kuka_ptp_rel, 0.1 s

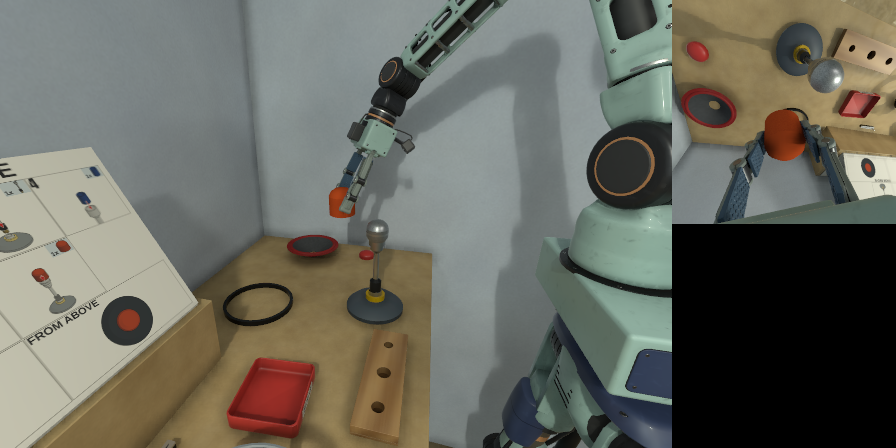R joints 66 22 35 114 16 37 -75, 485 -199 249, 39 19 -90, -48 88 -2, 59. Torso joints 454. Base. Camera 315 494 455, 25 -90 -35, -97 -26 -1

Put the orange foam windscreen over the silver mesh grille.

PTP_REL {A1 3.09, A2 -3.15, A3 1.58, A4 2.55, A5 2.55, A6 1.96, A7 -4.33}
GRIP(51.0)
